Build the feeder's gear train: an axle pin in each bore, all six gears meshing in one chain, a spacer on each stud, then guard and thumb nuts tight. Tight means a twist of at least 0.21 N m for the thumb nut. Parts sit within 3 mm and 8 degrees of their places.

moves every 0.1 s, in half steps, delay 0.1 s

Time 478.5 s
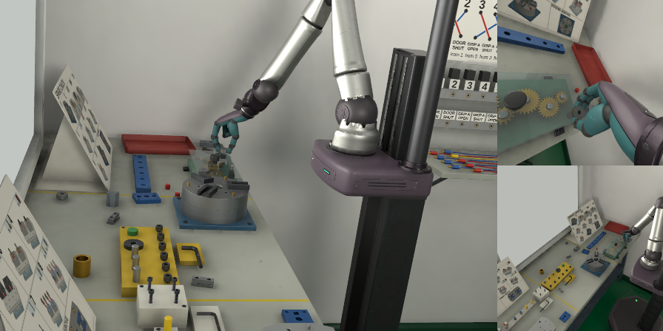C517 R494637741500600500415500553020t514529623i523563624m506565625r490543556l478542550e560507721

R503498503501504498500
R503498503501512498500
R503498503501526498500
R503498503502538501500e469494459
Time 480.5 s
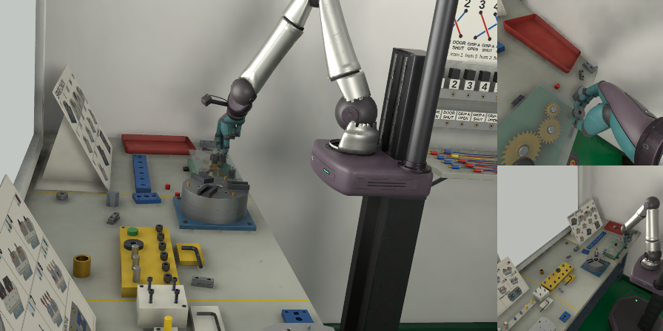C517 R494637741500600500477500597019t513530623i524561624m508567625r490543556l478542551e547508709

hold
R507500504500508500500
R507500504500514500500
R507500504501518498500
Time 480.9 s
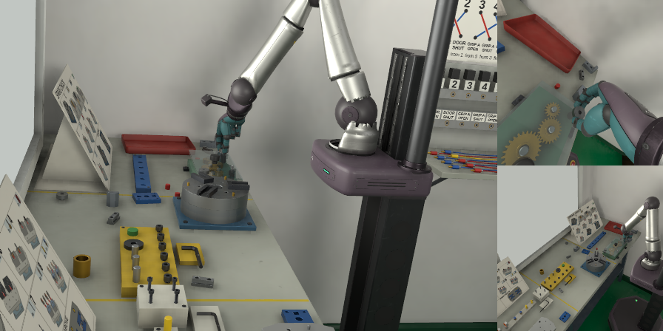C517 R494637741500600500478500598019t514530623i524562625m507567625r490543556l478542551e546509709

R507498501500520497500t511527489
R507498501500520497500
R507498501500520500500
R509500502500520500500
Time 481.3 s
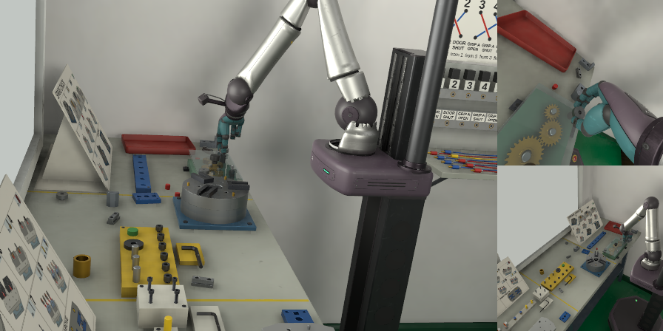C517 R493637741500600500487500599020t516530624i524562625m507567625r490543556l478542550e545509709

R507500501500520500500
R507498501500522497500
R507498501501520498500
R507498501501516498500
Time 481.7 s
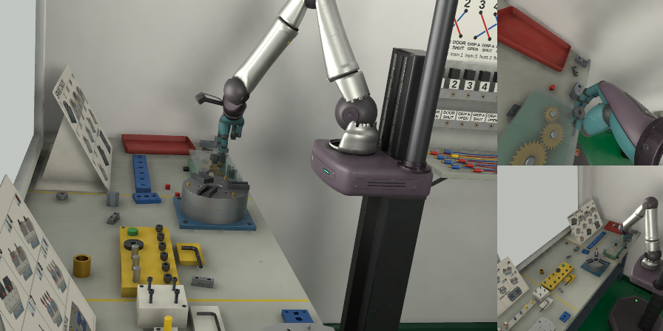C517 R493637741500600500496500600020t516530624i524562625m508567625r490543556l478542550e544510709

Rm498482492
R510500500t506525490m498481491
Rt497518493m498481491
Rt496517493
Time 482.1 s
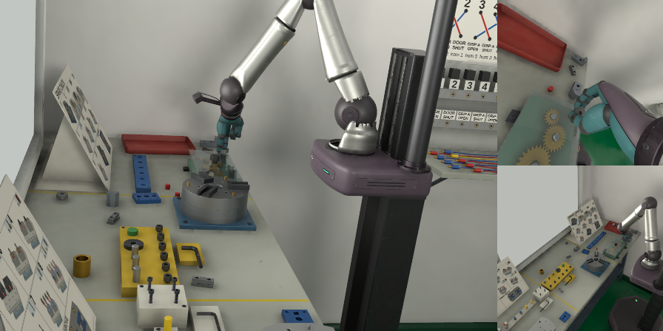C517 R493637741500600501502499600012t525536622i523560624m507567625r490543556l478542550e543510709

Rt495517493
hold
Rt494518493
hold
Rt493518493i499493497
Rt496509497i500496499m499490496
Rt501500500i500501500m500499500
Rt501498500i500503500m500502500
Rt500496500i499504500m500504500
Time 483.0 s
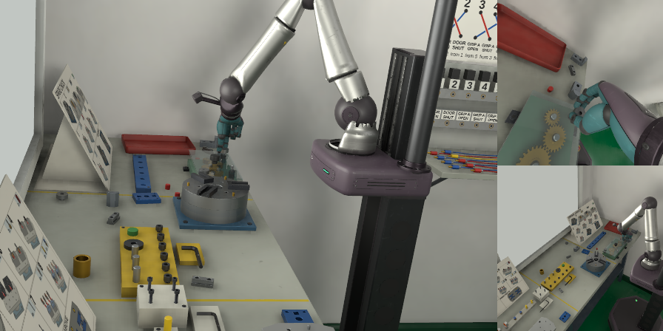C517 R493637741500600501503499600015t525534622i524562625m507568626r490543556l478542550e543510709

R508500499498500499500i499503500
hold
Rm500499500
Rt498500500m500499500
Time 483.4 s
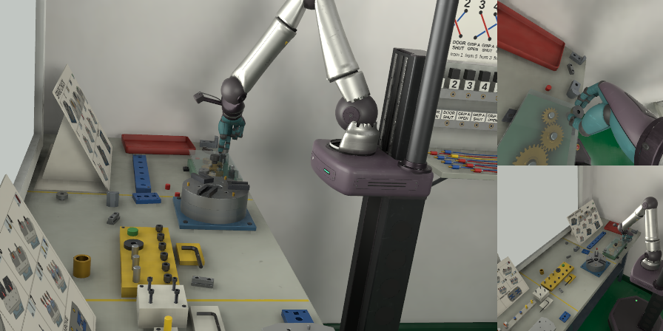C517 R494637741501600500503500600023t525530622i523567625m506570625r490543556l478542550e543510709

Rt494489501i500508500m500506500r500500503l500499501
Rt490485502i500511500r500497506l501498505
Rt490486501i501511500r500499504l500498504
Rt495494501i501504500r500498506l501499506
Rt499499500r500499505l500499504
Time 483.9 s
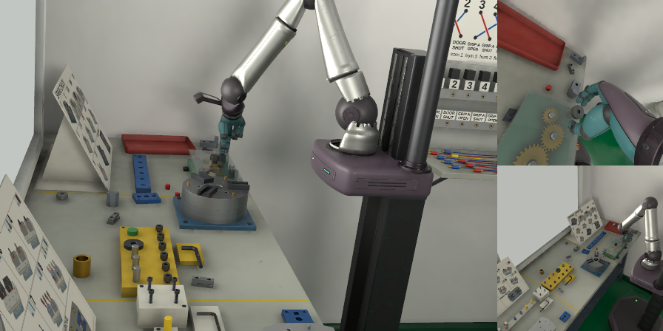C517 R494637741501600500503500600046t516516624i523578625m506577626r490541561l478540555e543510710

Rt500501500r500498503l500499504
Rt500501500r500500502l500500502
hold
hold
hold
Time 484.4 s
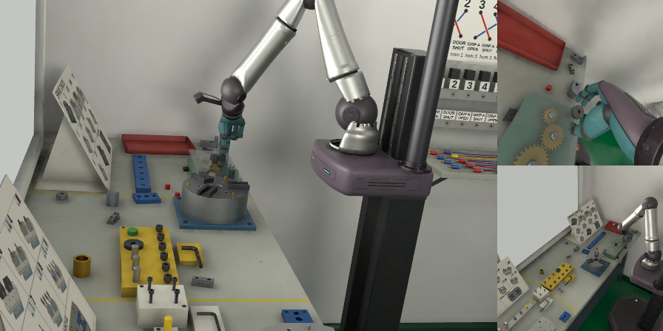C517 R494637741501600500503500600045t515517624i524577625m506577626r490540566l479539559e543510710

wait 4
R503500503
hold
hold
hold
Rt500505500i500496500m500495500
hold
R503498500i500496500m500495500
